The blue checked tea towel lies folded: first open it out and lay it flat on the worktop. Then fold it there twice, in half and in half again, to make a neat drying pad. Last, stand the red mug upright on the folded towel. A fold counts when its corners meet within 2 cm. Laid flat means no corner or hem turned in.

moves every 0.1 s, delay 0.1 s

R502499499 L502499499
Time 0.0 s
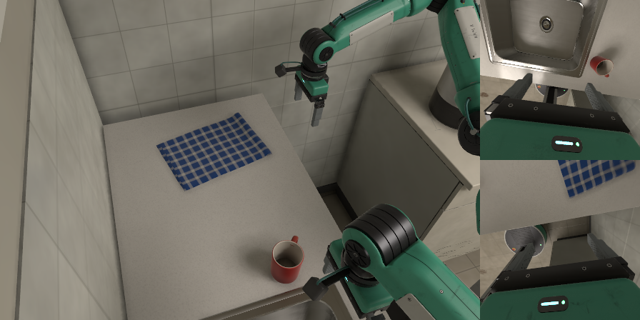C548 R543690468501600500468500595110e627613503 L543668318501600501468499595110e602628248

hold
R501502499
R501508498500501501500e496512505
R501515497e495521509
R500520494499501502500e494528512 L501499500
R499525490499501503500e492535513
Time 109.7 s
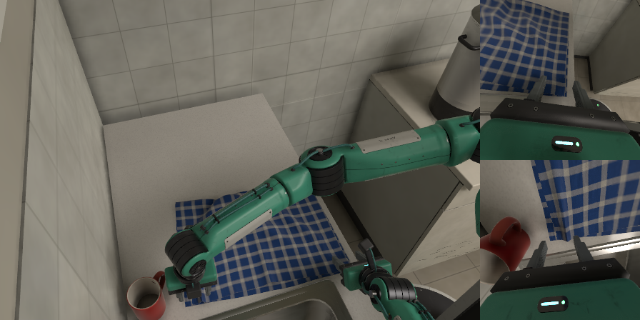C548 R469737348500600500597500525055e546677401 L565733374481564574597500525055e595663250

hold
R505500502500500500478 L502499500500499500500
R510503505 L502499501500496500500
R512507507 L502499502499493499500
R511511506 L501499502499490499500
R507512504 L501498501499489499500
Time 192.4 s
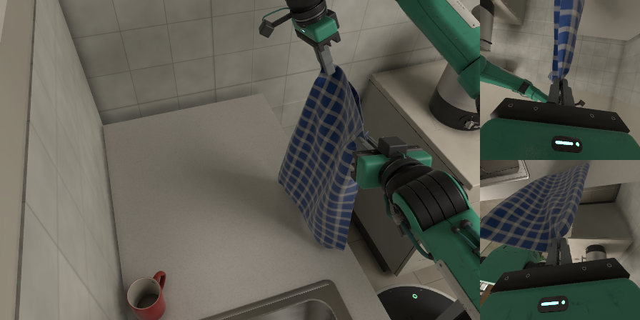C548 R544628430543590489469525592004e591599493 L552627377486538592401500485005e600619245

hold
hold
R502500499 L502500499
R503505498 L499506498
R502511497499500501500 L495512497
R497516496499500502500e494512501 L488518495
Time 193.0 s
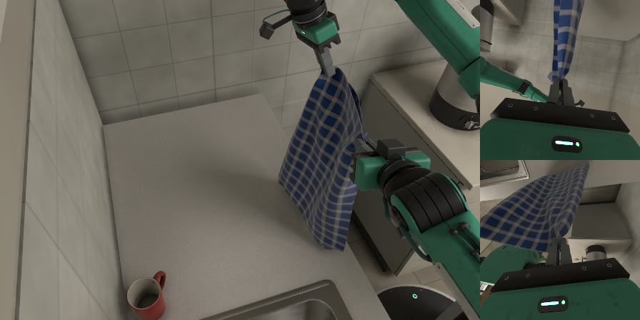C548 R544631429542590489469526592004e591601494 L551630377486538592401500485005e600621244

R490519494499500503500 L483521493
R482518492500501504500 L478521492e496522503
R475515490500501506500 L476518491
R472513490499501507500 L475515490
R470513490499502508500 L475514490
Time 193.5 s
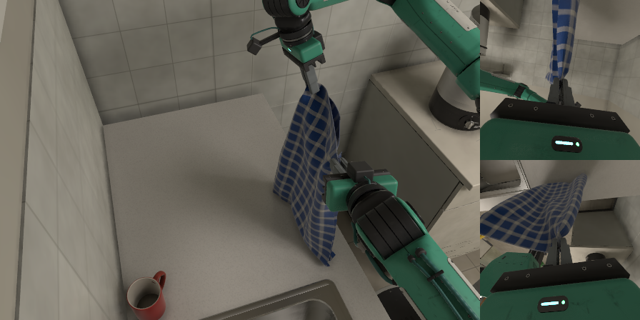C548 R535639426536592488469524592004e587602492 L540640373486538592401500485005e598630246

R468515491500502509500 L475516492
R466518491500502510500 L474520492
R465521491500502511500 L474523492
R464524491500502512500 L475526493
R465526491500501513500e485510491 L475526494
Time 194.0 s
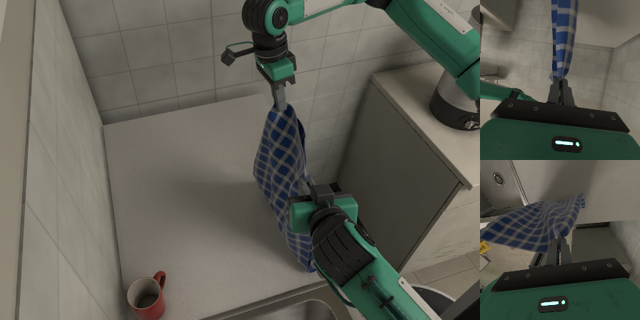C548 R515651421518597487469518593004e579602485 L524652369486538591401500485005e595643251

R465526491500502513500e484516492 L475527494
R466526492501502512500 L476527494497500500500
R467527492501501512500 L477528494495501500500
R468528492502501512500 L478528494493501500500e490502524
R469528492503501512500 L478528494492501500500e489500527
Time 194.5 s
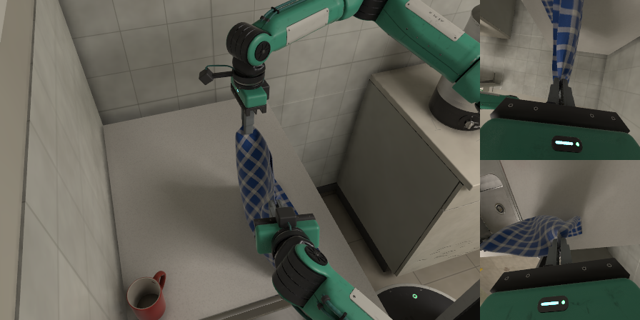C548 R498665417500599488468511594004e573607481 L512666366487542590401500486005e593650258

R468528492503500511500 L478526494491502500500e490498530
R469527492502500511500 L479527494491502499500e490498533
R474523493502501509500 L483523495493501499500e491498530
R482516495502501507500 L488516496495501500500
R491508497501500504500 L495507497497500500500
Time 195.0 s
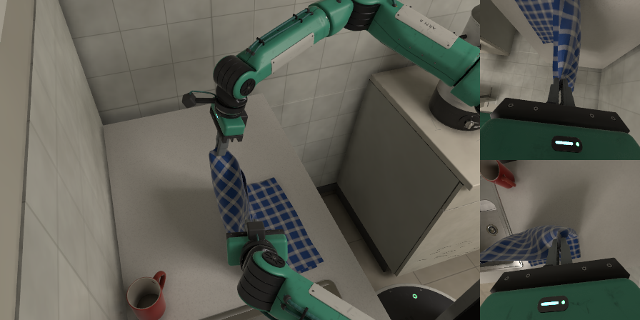C548 R482679414483598493468502595004e566610474 L500680364491554584401500489005e588649272

hold
hold
R502498499501500501500
hold
hold
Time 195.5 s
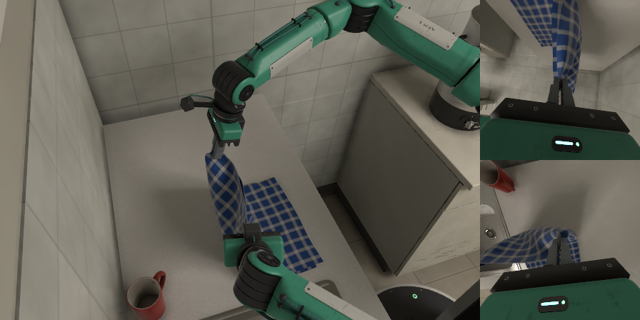C548 R481680413480598493468500595004e565611473 L499681363491556582401500489005e587649274

hold
hold
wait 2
R502498499
R502499499 L502500500499501502500
R502502500500500501500 L502502500497503505500
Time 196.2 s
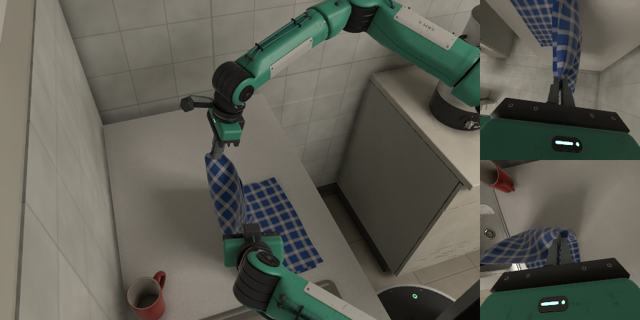C548 R481680413480598493468500595004e565611473 L499682363491556582401499490005e587649275

R502505501500500502500 L503505501494505508500
R502508501499500503500 L503507501492507512500
R502509501499500503500 L504508502490508514500
R502509501499500503500 L504508502490508515500
R502509501499500503500 L503509502490508515500
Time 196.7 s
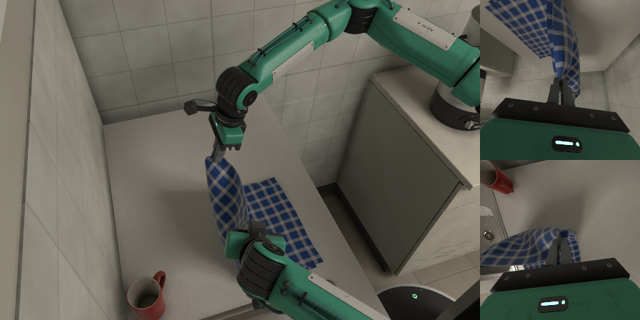C548 R481685414476597492468500595004e566613475 L500686365488566574402478503005e587647275

R502510501499500503500e500513504 L503509501490509515500
R502510501499500503500e501514505 L504509501489509515500
R503510502499500504500 L505510502489509514500
R505511503499500504500 L506511502489509513500e499492504
R510513504499499504500 L510512503487509512500
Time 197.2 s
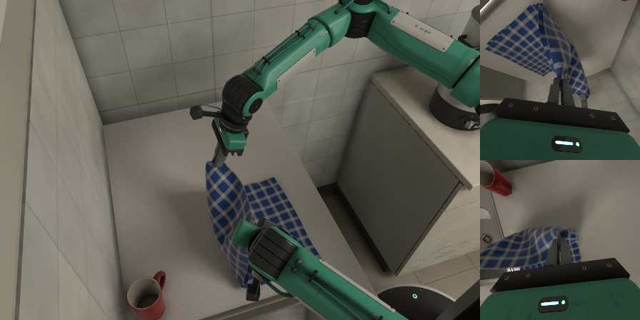C548 R481691415470595490468500595004e568618479 L501692366481575563413457525005e586644275

R513515505499500504500 L513514504486509511500
R515515505499500504500 L515515506485509510500
R516515506499500504500 L515515505485509509500
R516516506499500504500 L516516505484509509500
R516516506499500504500 L516516505484509509500
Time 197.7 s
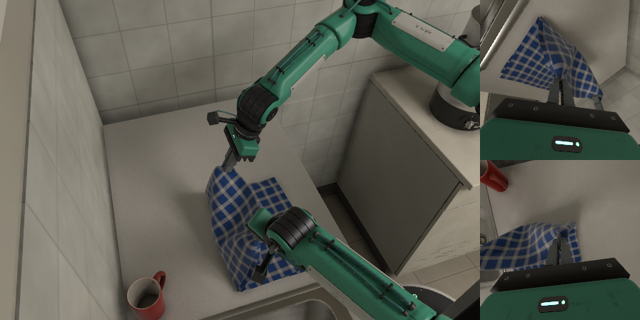C548 R488700419464592488468500595004e574623486 L508700369475586544427453550005e585637278

R516516505499499504500 L516515505484509509500
R516516506498499504500e511516512 L515515505485509508500e498487520
R515516506498500504500 L515516505485509508500e498489520
R515516506499500504500 L515515505485509509500e498490521
R516516505499500504500 L516515505484509509500
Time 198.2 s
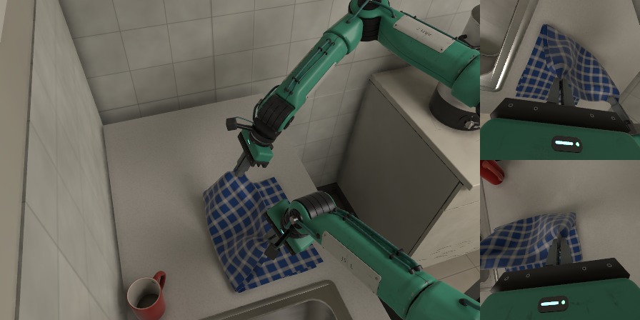C548 R495709422457589486468500595004e580629493 L516709373467591524444460573005e584630287

R516516505499500505500 L515515505484509509500
R516516506499500505500 L515516506484509509500e499502524
R515515506499500504500 L516515506485509509500e499512518
R516516506498500504500 L516516506485509509500e499522515
R516516505498499504500e507506504 L516516506485509509500e500527514
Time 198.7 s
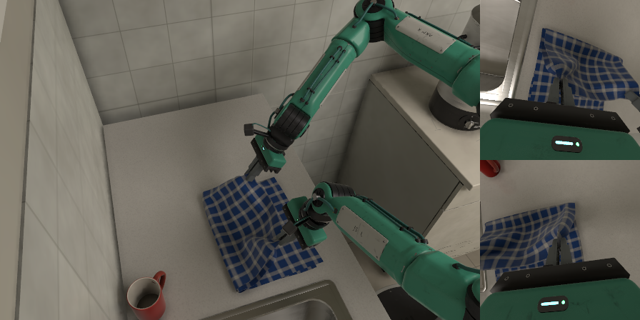C548 R503718426450585483468500595004e587633498 L523719377455589505463477590005e584632297

R516516506499500504500e509505506 L515514507485509509500e501527515
R514514505499500504500 L515514506486508508500e501528516
R512512505499500503500 L512512505488506507500e502527513
R509507502 L508507504492504505500e502520509
R505503500500500501500 L504502501e502510503
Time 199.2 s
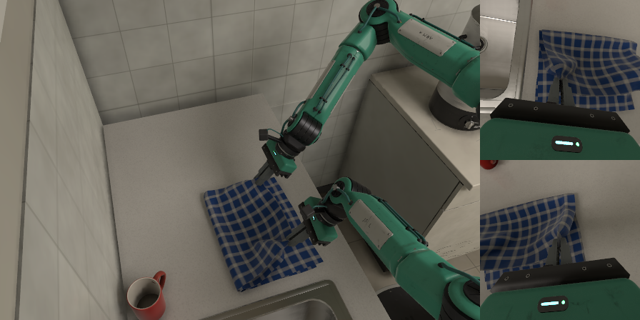C548 R509725428446582482468500595004e591636501 L529725380444583492476493597005e584642302

L502500499499501501500
R501498499
hold
hold
hold
